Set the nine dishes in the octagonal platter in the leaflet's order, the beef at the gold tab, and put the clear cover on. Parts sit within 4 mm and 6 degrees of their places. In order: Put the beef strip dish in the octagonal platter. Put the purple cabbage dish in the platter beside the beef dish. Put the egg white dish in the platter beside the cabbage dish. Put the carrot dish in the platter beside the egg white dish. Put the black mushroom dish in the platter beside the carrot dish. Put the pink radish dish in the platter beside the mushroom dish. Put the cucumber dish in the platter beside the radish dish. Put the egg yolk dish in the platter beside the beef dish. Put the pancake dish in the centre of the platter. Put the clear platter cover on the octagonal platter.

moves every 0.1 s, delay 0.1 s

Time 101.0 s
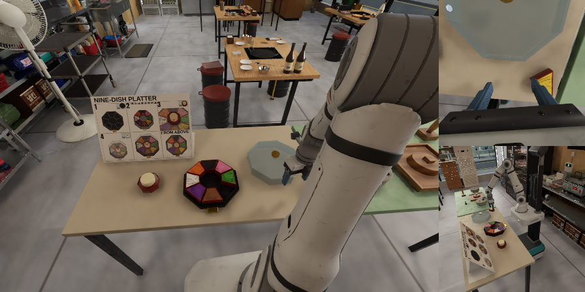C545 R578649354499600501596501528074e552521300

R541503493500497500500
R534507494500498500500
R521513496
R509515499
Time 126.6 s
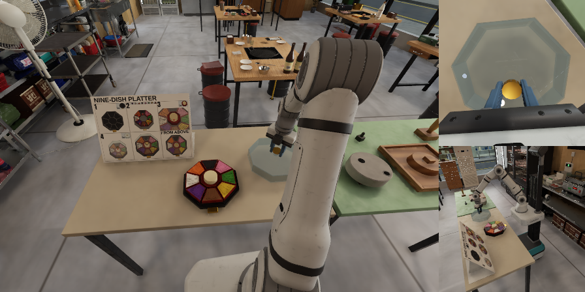C545 R565647392501600501577500436033e548530321

R491468497
R482473493
R474483489
R468493487
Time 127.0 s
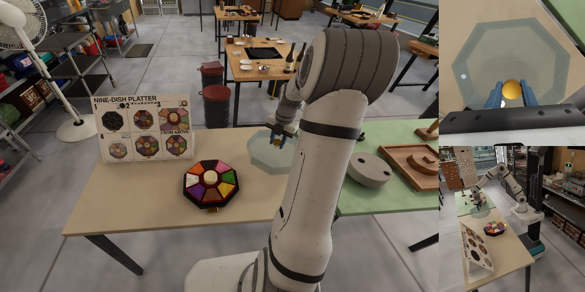C545 R560635391501600502577500436033e544525313

R466499486
R465500486
R466499486
R465499486
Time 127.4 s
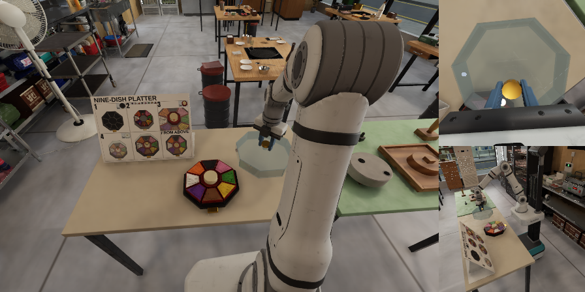C545 R545634385501600501577500436033e538523308

R465499487
R466499487
R466499487
R466499486500500501500
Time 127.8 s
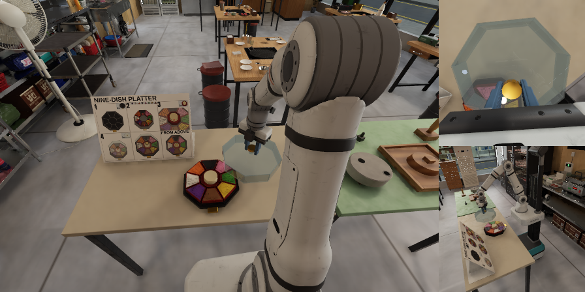C545 R531635380501600501577500436033e533521304

R466499486
R466497487
R465498487
R465499487
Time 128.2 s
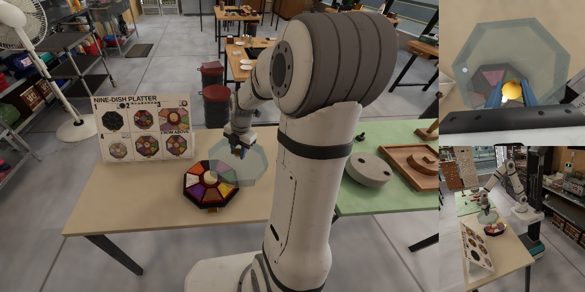C545 R517634374501600502577500436033e529520300

R466499488
R466499488
R466501487
R468503487
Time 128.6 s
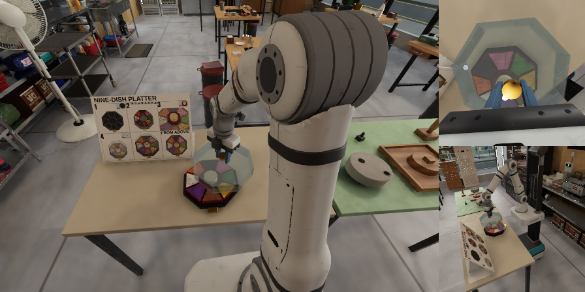C545 R502635369501600501577500436033e525520299

R477510490
R486516494
R494518497
R498513499
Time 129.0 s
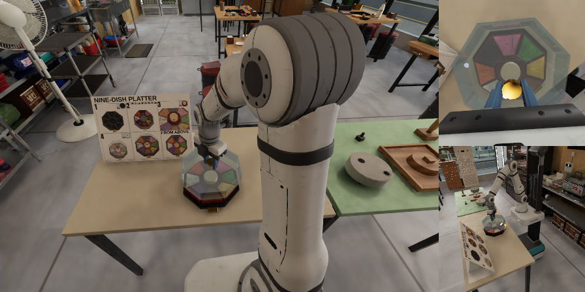C545 R494640365501600501577500436033e521521301

R500507499
hold
hold
hold
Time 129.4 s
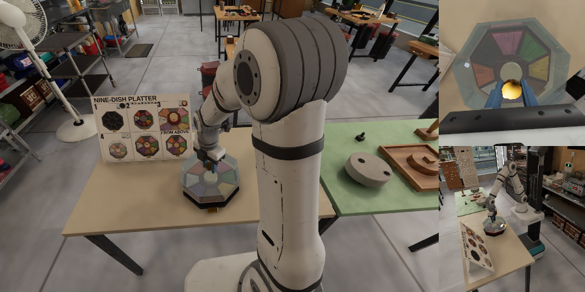C545 R493643365500600501577500436033e521522303

hold
R500500501
R500502502
R500505502
R500507501
